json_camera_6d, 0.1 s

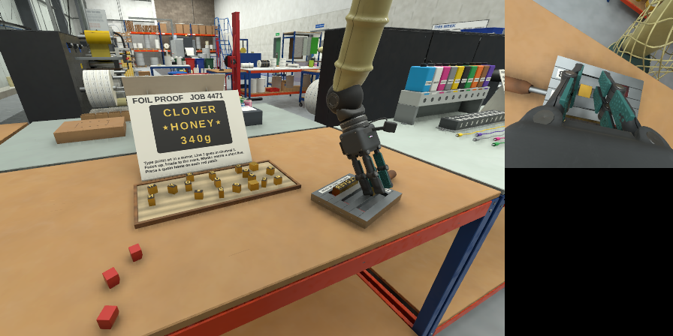R 308 41 598, 34 94 -1, -77 27 -57, 30. Base. Camera 1210, 0 -90 -43
{"arm": {"position": [0.308, 0.041, 0.598], "rotation": [0.535, -0.202, -0.820, -0.774, 0.272, -0.572], "gripper": 0.030}, "base": [0.000, 0.000, 0.000]}

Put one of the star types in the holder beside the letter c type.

{"arm": {"position": [0.309, 0.036, 0.596], "rotation": [0.535, -0.201, -0.821, -0.774, 0.273, -0.571], "gripper": 0.030}, "base": [0.000, 0.000, 0.000]}
